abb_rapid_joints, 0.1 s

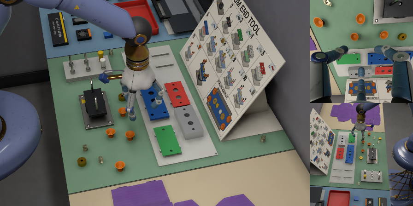R joints 20 25 14 104 -8 52 -56, 500 -70 103, -1 0 -100, 60 80 -1, 69, tips 0 -43 147, 37 21 146, -37 21 146. Torso joints 539. Base. Camera 231 -1067 1092, 22 69 -69, 95 -30 0
MoveAbsJ [20.3,25.3,14.2,104.4,-7.8,51.8,-55.6], vmax, fine, tool0;
g_MoveTo 69.1;
Set_thumb [0.0,-42.8,146.6];
Set_index [36.9,21.1,146.4];
Set_middle [-36.7,21.1,146.3];
Set_torso [539.2];
Set_base [0.0,0.0,0.0];

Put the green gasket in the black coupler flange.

MoveAbsJ [23.2,28.9,15.2,100.8,-9.7,51.8,-65.3], vmax, fine, tool0;
g_MoveTo 68.9;
Set_thumb [0.0,-42.7,146.3];
Set_index [37.2,21.5,146.8];
Set_middle [-36.9,21.1,146.7];
Set_base [0.0,0.1,0.0];
